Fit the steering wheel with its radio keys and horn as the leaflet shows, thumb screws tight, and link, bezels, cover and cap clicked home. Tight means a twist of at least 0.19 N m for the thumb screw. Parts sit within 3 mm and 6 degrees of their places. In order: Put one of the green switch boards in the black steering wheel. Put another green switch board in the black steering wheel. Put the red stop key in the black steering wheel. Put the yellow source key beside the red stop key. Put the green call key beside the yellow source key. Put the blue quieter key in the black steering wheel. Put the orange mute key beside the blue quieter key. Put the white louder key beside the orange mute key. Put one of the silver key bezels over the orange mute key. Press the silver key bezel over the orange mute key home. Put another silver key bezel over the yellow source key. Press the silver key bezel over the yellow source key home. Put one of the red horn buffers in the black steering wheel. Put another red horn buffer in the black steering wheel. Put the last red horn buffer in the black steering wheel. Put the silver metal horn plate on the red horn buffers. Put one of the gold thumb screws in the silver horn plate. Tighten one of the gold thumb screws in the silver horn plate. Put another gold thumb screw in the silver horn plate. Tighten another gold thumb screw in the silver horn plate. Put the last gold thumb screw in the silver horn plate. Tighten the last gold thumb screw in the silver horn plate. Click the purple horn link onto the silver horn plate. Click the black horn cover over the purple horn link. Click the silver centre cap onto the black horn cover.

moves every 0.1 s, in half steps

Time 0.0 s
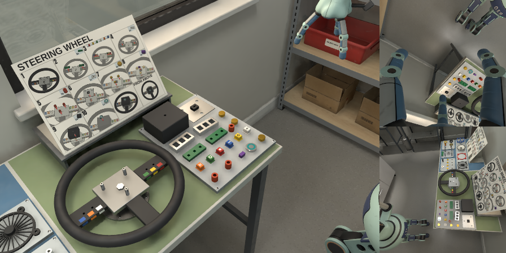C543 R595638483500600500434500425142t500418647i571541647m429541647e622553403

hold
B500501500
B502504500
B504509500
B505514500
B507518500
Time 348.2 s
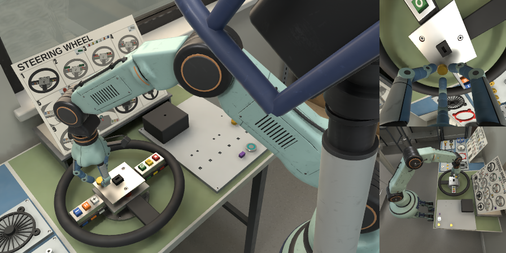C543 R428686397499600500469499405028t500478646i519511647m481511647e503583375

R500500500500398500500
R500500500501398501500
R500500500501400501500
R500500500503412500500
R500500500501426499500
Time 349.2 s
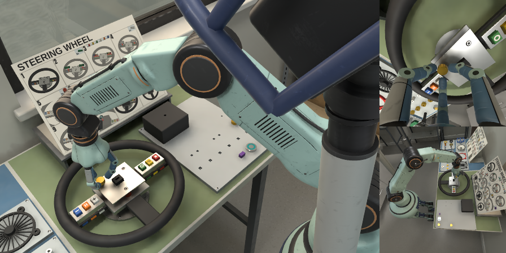C543 R428686397499600500584501446028t500478646i519511647m481511647e502584375

R500506500
hold
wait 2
Rt500504500i495498500m504497500
hold
Rt500504500i495498500m504497500
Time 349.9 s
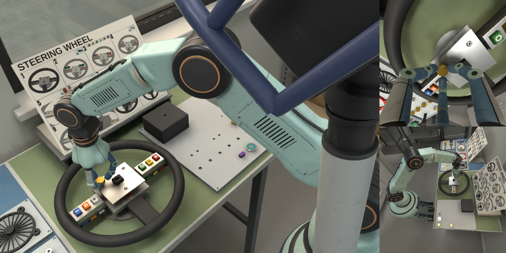C543 R428687397499600500584501446022t500480646i516510647m483509647e502584375

Rt500504500i499499500m505498500
Rt500502499i496497498m504498498
Rt500505498i492495496m508496496
Rt500505497i491495495m508495495
Rm507496496
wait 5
Rt500506498m508495496
Ri491495496
hold
hold
R500500500500538500500t500506497m509495495
R500500500500576500500i490495495
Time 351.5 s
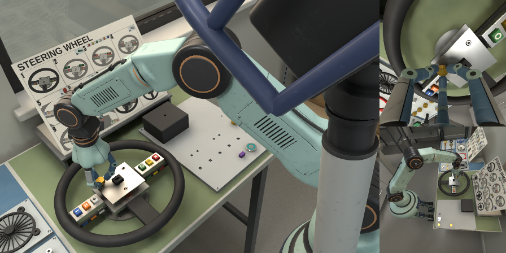C543 R428687397499600500578501437019t500482646i515508647m485509646e502584375

R500500500500592500500t500507497m509494495
R500500500499594501500i489494494m510494495
R500500500499594501500
R500500500499592499500
R500500500499594499500
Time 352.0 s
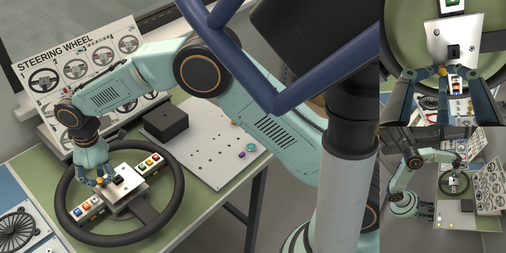C543 R428687397499600500502500400018t500482646i515508646m485509646e502584375

R500500500497594500500
R501500501499594501500
R501500501500594500500
R500500500499592499500
R500500500497588500500
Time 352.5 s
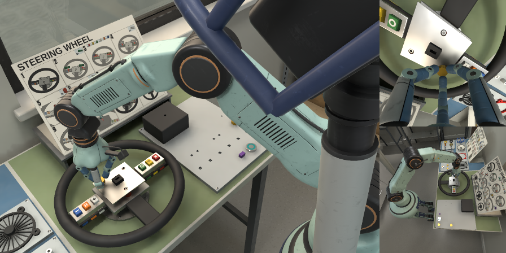C543 R428687397499600500425499434018t500482646i515508646m485509646e502584375

R501500501500554500500
R500500500500520500500
Ri489495495m509492495
hold
R500500500500506500500
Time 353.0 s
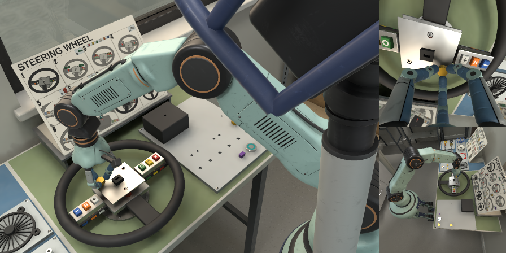C543 R428687397499600500411499455018t500483646i515509646m485508646e502584375

R500500500500538500500
R500500500499572499500t500504498i492497497m507495497
R501500499497588500500
R503500500499594501500t500505498i492496496m508495496
R501500501500594500500t500506497i491495495m510494495
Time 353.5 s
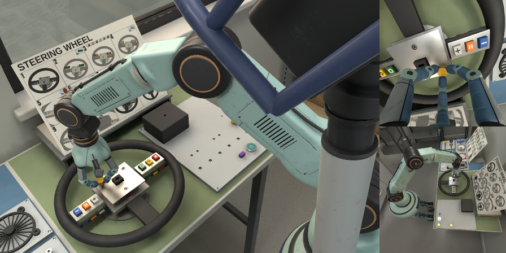C543 R428687397498600500401498516019t500483646i514509647m485509647e502584375

R500500500499592499500t500507497i489494494m511493494
R500502500499594499500
R500502500499586501500i490495495m510493494
R501502499500556500500t500503499i494498498m506495497
hold
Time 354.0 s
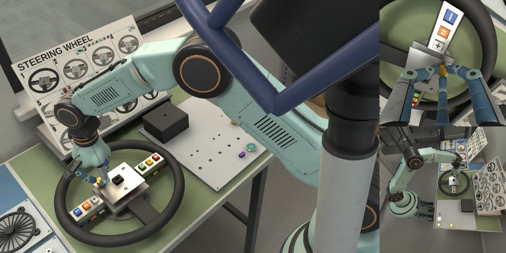C543 R428687398499600500438499579018t500483645i514508646m485509646e502584375

hold
R500502500500500500500
hold
R500502500500506500500
R501502499499538501500
R501502499499572501500
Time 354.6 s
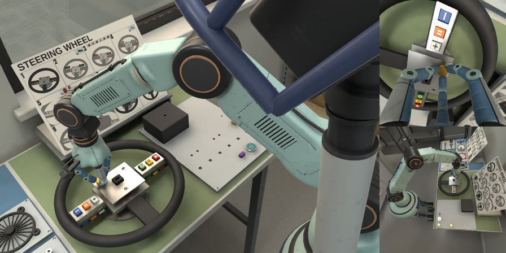C543 R428687398499600500450499587018t500483646i515509647m485509646e502584375

R500502500499588499500
R500502500499592499500
R501502499499594499500
R501502499500586500500
R500502500500556500500t500503499i492498497
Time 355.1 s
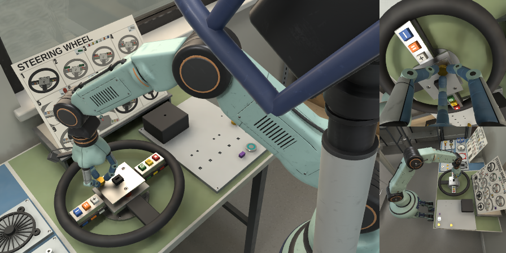C543 R428687398499600500530500595018t500483646i515508647m485508646e502584375

hold
hold
hold
R501502499500530500500
R501502499499564501500
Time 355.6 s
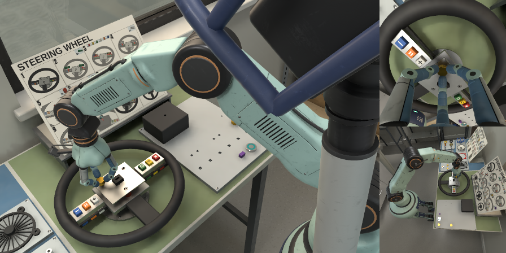C543 R428687398499600500542500591018t500483646i515509647m485508646e502584375

R499502499499576501500
R499502499499576499500
R500502500499576499500
R500502500500576500500
R501502499500578500500
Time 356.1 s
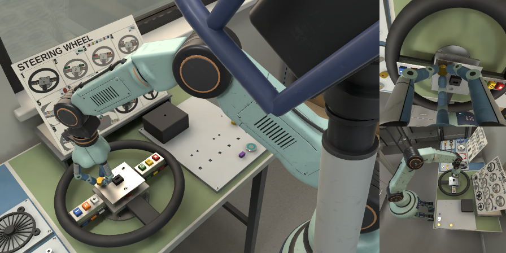C543 R428687398499600500591501542018t500483646i514509647m485508646e502584375

R499502499499570501500
R499502499500544500500
R500502500500516500500m506497497
hold
hold
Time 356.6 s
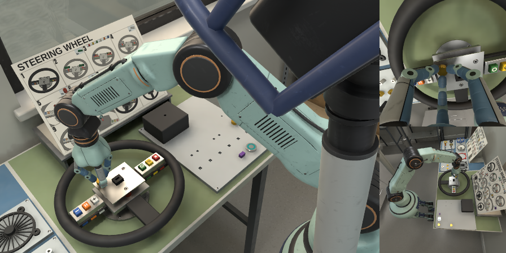C543 R428687398499600500600501502018t500483646i515509646m485508646e503584375

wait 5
Rt500502499i497499498m503499498
Rt500501500i499500500m501500500
Rt500498500i502501500m498501500
Rt500496500i503502500m497502500
hold
Rm498501500
Ri502501500m498501500
Ri502501500
Rt500499500
hold
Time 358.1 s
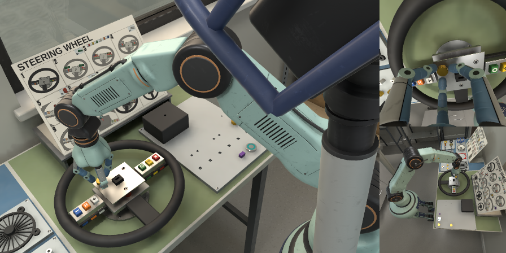C543 R428687398499600500600501502028t500478646i519511646m481510646e502584375

Rm500501500
Rt500499501m500501501
hold
R499500499500492500500
R499500499500478500500
R500502500500462500500
R501504501500450500500
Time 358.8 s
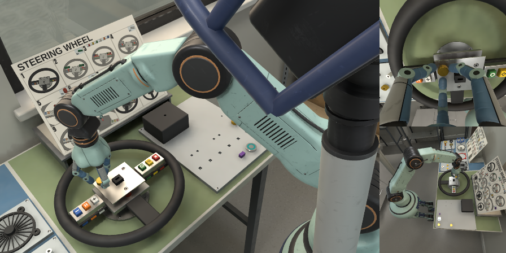C543 R428687397499600500598501518029t500477647i519511646m481511647e502584375

R501504501500444500500
R500504500500444500500
R500504500500450500500
R500504500500464500500
R500502500500478500500
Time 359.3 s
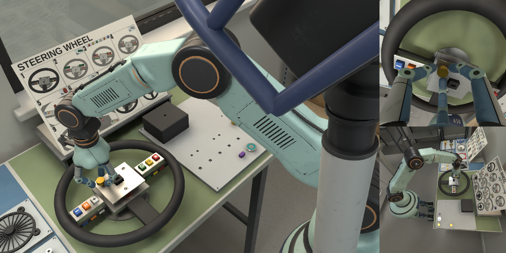C543 R428688398499600499581501558029t500477647i519511646m481511647e502584376

hold
R500500500500498500500
hold
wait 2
Rt500506500i496498500m505497500
hold
